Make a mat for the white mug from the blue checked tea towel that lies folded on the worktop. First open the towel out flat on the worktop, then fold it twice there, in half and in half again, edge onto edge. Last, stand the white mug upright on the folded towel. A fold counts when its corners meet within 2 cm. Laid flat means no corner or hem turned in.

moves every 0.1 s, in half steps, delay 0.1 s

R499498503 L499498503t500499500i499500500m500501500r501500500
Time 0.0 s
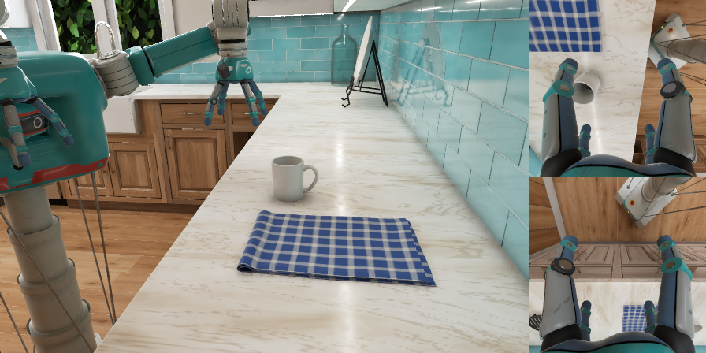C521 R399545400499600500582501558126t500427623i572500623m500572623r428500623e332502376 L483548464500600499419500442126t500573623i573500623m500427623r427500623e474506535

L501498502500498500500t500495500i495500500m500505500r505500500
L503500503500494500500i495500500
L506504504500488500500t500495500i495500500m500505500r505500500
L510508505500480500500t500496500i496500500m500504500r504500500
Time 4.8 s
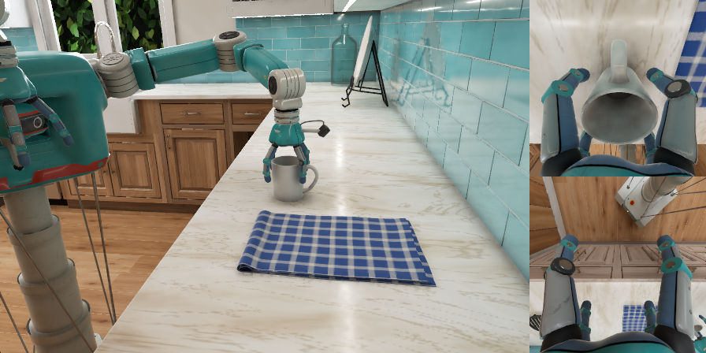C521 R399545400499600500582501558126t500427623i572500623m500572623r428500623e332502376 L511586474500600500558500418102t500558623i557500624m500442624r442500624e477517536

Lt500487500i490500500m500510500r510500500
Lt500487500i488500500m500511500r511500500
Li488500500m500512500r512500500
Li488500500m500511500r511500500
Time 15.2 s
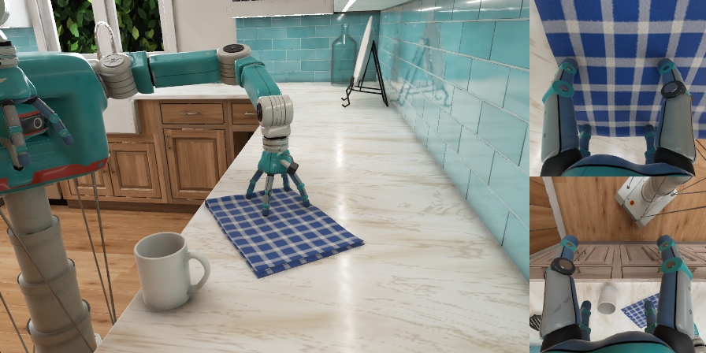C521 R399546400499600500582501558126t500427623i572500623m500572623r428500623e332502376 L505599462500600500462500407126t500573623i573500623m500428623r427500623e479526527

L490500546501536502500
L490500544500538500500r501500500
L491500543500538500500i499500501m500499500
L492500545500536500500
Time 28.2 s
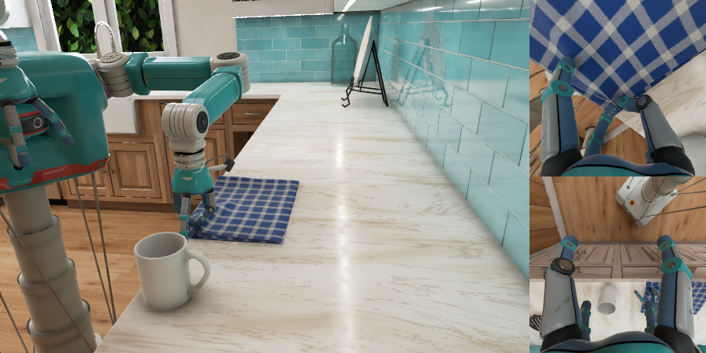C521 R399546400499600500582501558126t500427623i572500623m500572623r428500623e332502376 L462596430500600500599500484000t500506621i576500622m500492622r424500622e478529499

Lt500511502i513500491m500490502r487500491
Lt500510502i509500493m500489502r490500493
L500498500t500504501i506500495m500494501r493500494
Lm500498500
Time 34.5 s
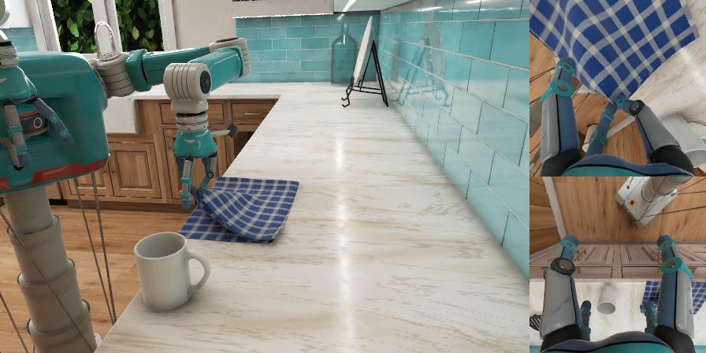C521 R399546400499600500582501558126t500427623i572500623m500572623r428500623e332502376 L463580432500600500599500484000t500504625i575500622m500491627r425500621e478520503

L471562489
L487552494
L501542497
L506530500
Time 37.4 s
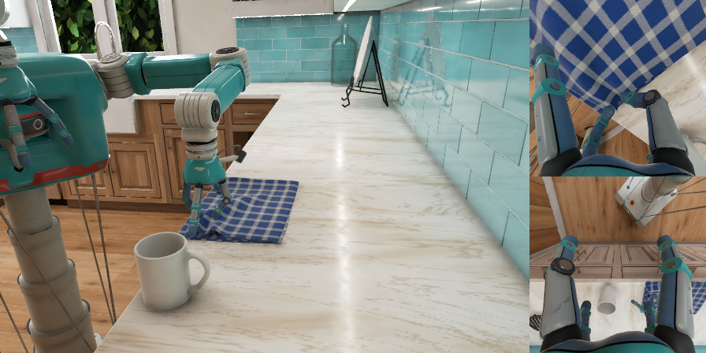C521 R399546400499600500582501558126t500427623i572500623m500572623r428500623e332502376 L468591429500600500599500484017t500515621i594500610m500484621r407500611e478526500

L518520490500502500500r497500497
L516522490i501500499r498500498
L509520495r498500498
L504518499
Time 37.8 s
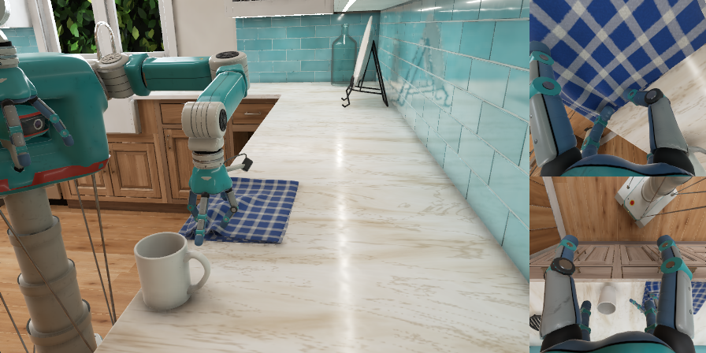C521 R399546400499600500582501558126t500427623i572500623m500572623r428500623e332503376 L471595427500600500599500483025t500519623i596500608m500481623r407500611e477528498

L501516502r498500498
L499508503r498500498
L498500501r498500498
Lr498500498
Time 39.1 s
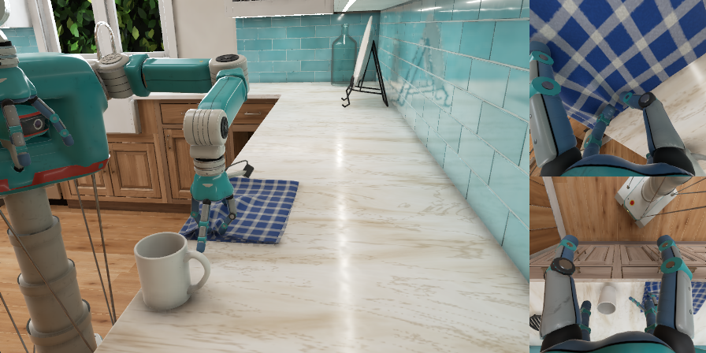C521 R399546400499600500582501558126t500427623i572500623m500572623r428500623e332503376 L472598427500600500599500483013t500512624i596500608m500487623r408500612e477530497

Lt500493499m500505500
Lm500506500
Lt500494500m500506500
Lt500493499m500501499
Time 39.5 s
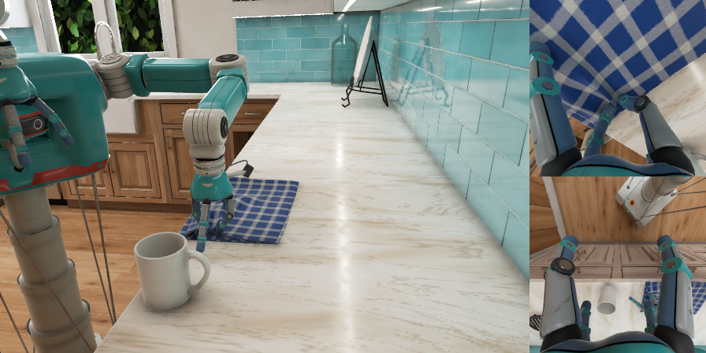C521 R399546400499600500582501558126t500427623i572500623m500572623r428500623e332503376 L471598427500600500599500483005t500508624i596500608m500490624r408500612e477530497

Lt500493496m500509495
Lt500484490i498500502m500523486r498500498
Lt500477483i496500504m500534475r501500501
Lt500475481i495500504m500536472r503500503
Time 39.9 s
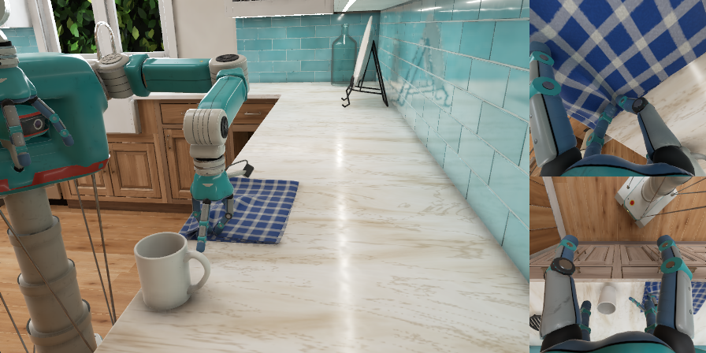C521 R399546400499600500582501558126t500427623i572500623m500572623r428500623e332503376 L472598427500600500599500483001t500505624i595500609m500491624r408500613e477530497

Li495500504m500534473r504500503
Li495500504r504500503
Li495500504r504500503
Li494500504
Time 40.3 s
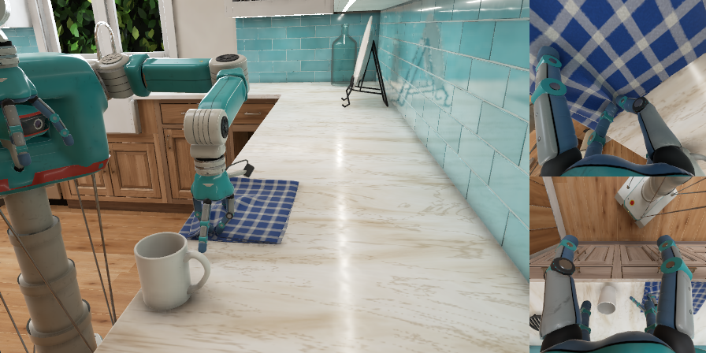C521 R399545400499600500582501558126t500427623i572500623m500572623r428500623e332502376 L472598427500600500599500483000t500505624i590500614m500493624r412500616e477530497

Li494500504
Li494500504m500533472
Li494500503m500534471
L499492503i496500502
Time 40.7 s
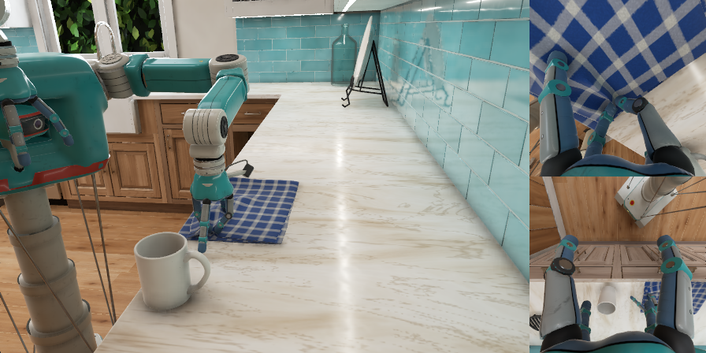C521 R399546400499600500582501558126t500427623i572500623m500572623r428500623e332503376 L472598427500600500599500483000t500504623i583500618m500492624r415500618e477530497

L501478502t500477483
L501464504i497500502
L504452505i496500502
L507452508i497500501
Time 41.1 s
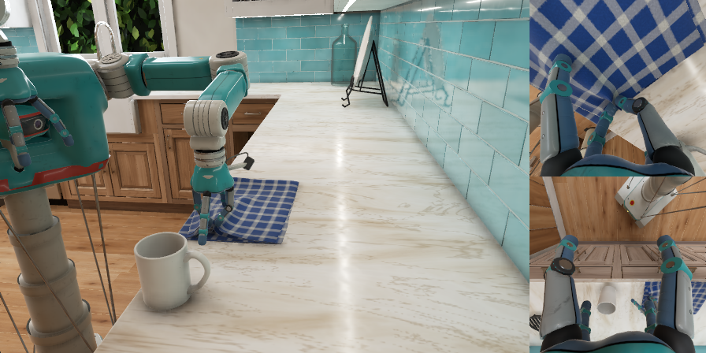C521 R399546400499600500582501558126t500427623i572500623m500572623r428500623e332503376 L472593427500600500599500483000t500504623i579500621m500492624r415500618e478528498

L510456509i499500500
L505470509i499500500
Lt500476482
hold
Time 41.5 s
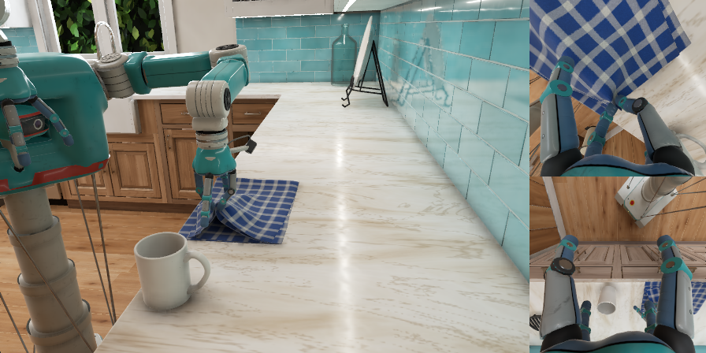C521 R399545400499600500582501558126t500427623i572500623m500572623r428500623e332502376 L474585429500600500599500483000t500505624i576500621m500492624r415500618e478524500

hold
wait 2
L506478517
L512458536
L516438554
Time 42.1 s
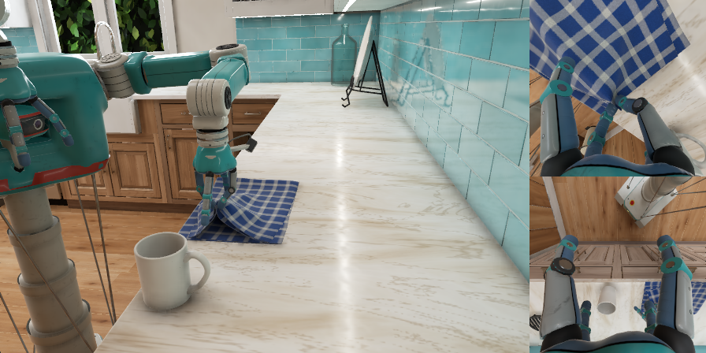C521 R399546400499600500582501558126t500427623i572500623m500572623r428500623e332503376 L474584430500600500599500483000t500505624i576500622m500492624r415500618e478523502

L521428567
L523426574
L523432579
L524438583
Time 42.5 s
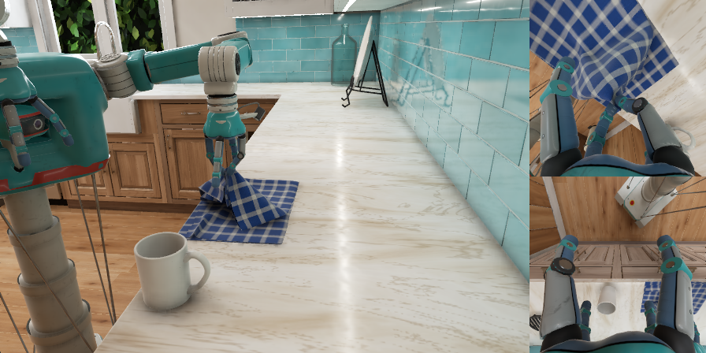C521 R399546400499600500582501558126t500427623i572500623m500572623r428500623e332503376 L479569443500600500599500483000t500505624i576500622m500492624r415500618e479516516

L523444587
L523450592e478468584
L524458595
L523466598
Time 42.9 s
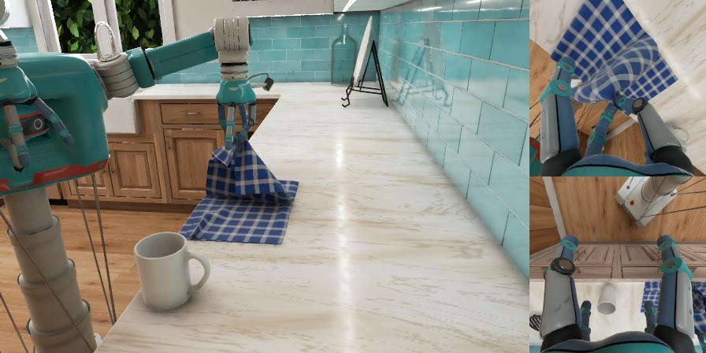C521 R399545400499600500582501558126t500427623i572500623m500572623r428500623e332502376 L484557463500600500599500483000t500505624i576500622m500492624r415500618e475509534

L522476600
L522482602
L522488602
L523492604
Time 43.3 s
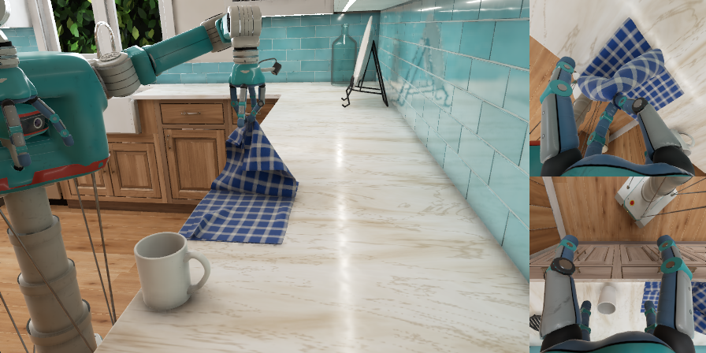C521 R399546400499600500582501558126t500427623i572500623m500572623r428500623e332502376 L490552485500600500599500483000t500505624i576500622m500492624r415500618e466505553

L520498603
L519504604
L519508604
L516516602
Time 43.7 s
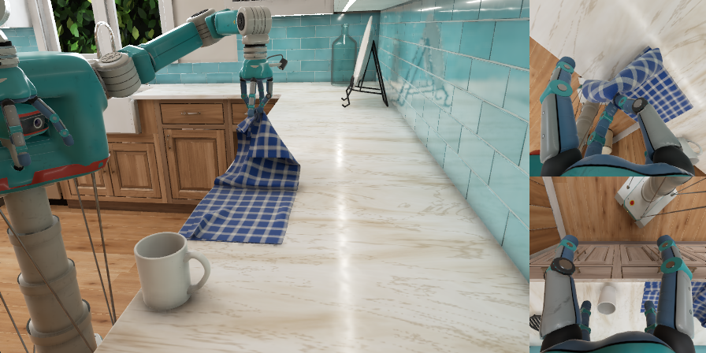C521 R399546400499600500582501558126t500427623i572500623m500572623r428500623e332502376 L494552507500600500599500483000t500505624i576500622m500492624r415500618e454501568

L513526601e450496540
L512536597
L509544594
L505552589
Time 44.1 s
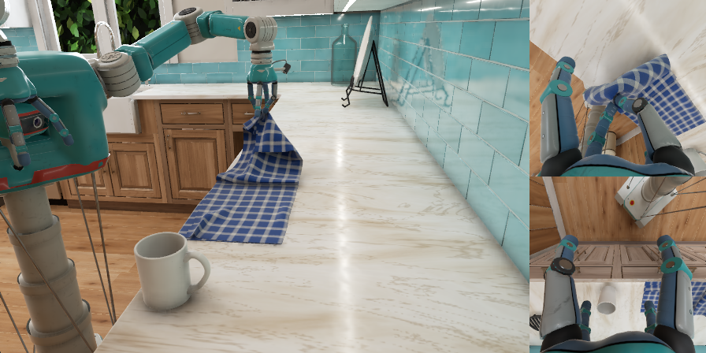C521 R399545400499600500582501558126t500427623i572500623m500572623r428500623e332502376 L498558530500600500599500483000t500505624i576500622m500492624r415500618e443499576

L504558585
L503564582
L501566578e487508511
L499566578e491514511
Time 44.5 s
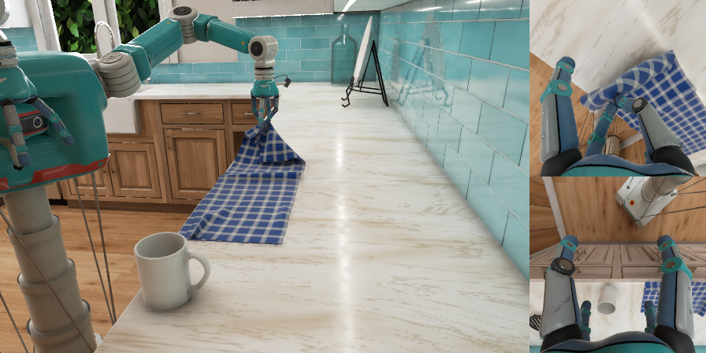C521 R399546400499600500582501558126t500427623i572500623m500572623r428500623e332502376 L499572549500600500599500483000t500505624i576500622m500492624r415500618e437499580

L501564578
L502554567
L500544557
L500534551
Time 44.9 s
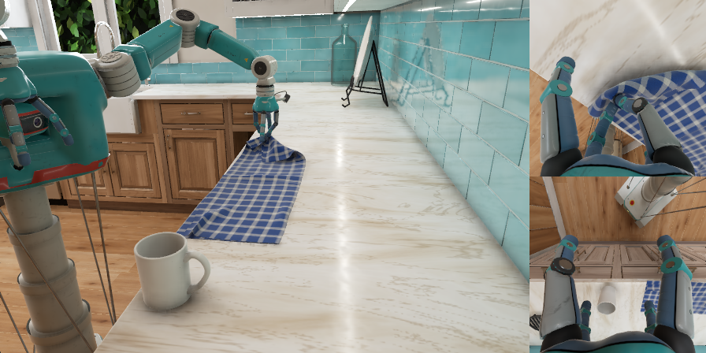C521 R399545400499600500582501558126t500427623i572500623m500572623r428500623e332502376 L499586565500600500599500483000t500505624i576500622m500492624r415500618e436501581

L501530546
L502526542
L502520537
L501510523
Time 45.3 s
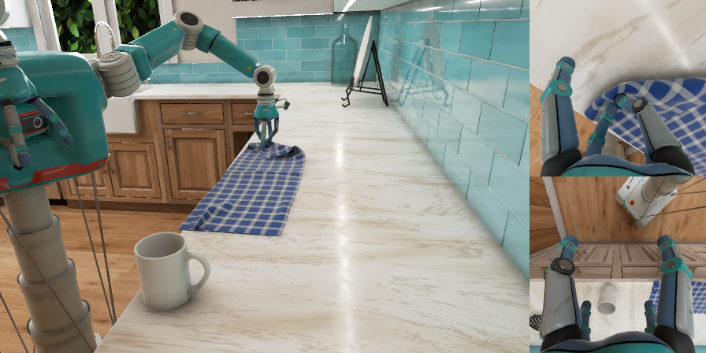C521 R399545400499600500582501558126t500427623i572500623m500572623r428500623e332502376 L500594575500600500599500483000t500505624i576500622m500492624r415500618e438503581

L501502508
hold
hold
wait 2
L500500500
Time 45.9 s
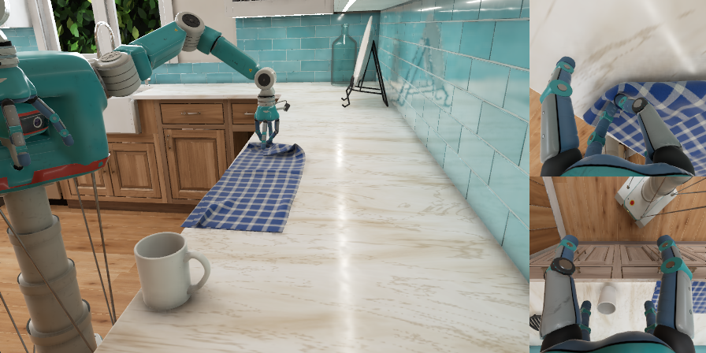C521 R399545400499600500582501558126t500427623i572500623m500572623r428500623e332502376 L500595578500600500599500483000t500505624i576500622m500492624r415500618e438504581

hold
L500500500
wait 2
L498498501498500501500t500479485i502500499m500530476r499500499
Lt500495493i509500495m500513489r496500497
Lt500514500i518500489m500492498r493500495
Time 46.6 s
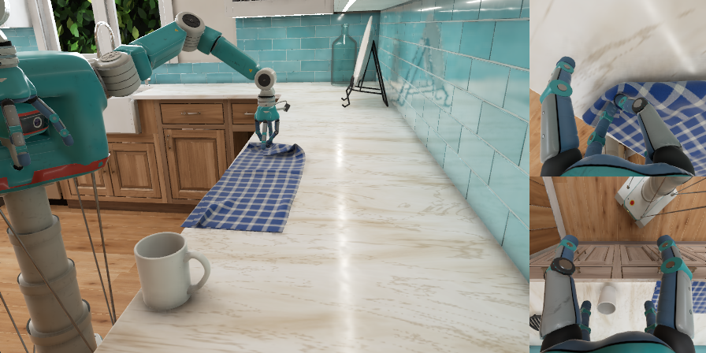C521 R399546400499600500582501558126t500427623i572500623m500572623r428500623e332502376 L500596578500600500599500483000t500505624i576500622m500492624r415500618e439504581

Lt500515499i515500491m500484499r492500494
Lt500519500i510500493m500481501
Lt500511500i506500495m500487501
Lt500505500m500494501r497500497
